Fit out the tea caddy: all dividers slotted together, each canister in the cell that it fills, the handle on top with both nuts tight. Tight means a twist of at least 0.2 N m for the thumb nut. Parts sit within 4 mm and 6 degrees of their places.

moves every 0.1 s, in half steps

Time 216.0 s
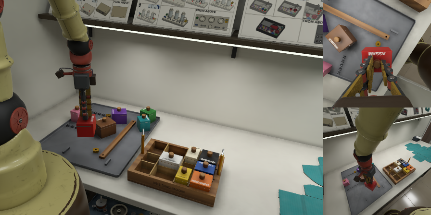C526 R433621475500600501518501402018e423472409

R588498440498464498500
R588498440500464498500
R588498440500464498500
R586498437498464498500
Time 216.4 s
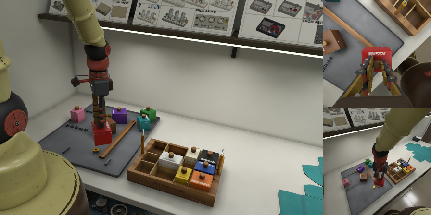C526 R451622463499600501542501409018e429470402

R586496439498464498500
R586496439498466498500
R586498439498466498500
R587496442498464498500
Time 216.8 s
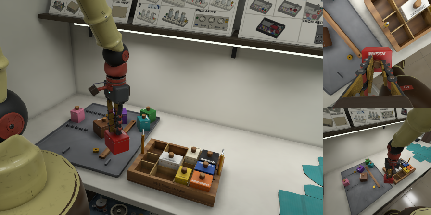C526 R468622452499600500562501422018e435469397

R589494446500464498500
R592494452500464498500
R595494459498464496500
R599494465498464496500
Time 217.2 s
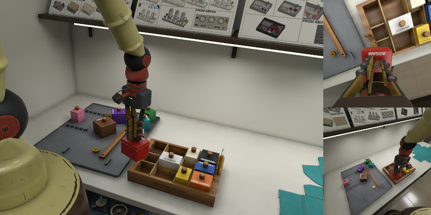C526 R486621443499600501580501440018e442470394

R600494467498464498500
R600496467500464498500
R596500469500466498500
R582520471498470498500
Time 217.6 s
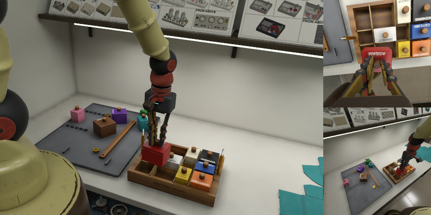C526 R505622437499600501592501461018e452472393

R565540477498476498500
R536550486
R515540496
R500522498
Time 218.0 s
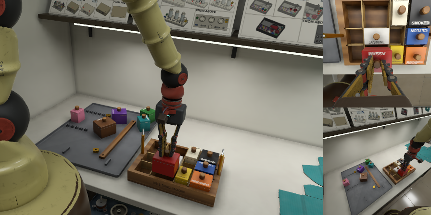C526 R512631435499600500595500468018e461478397

hold
hold
hold
hold
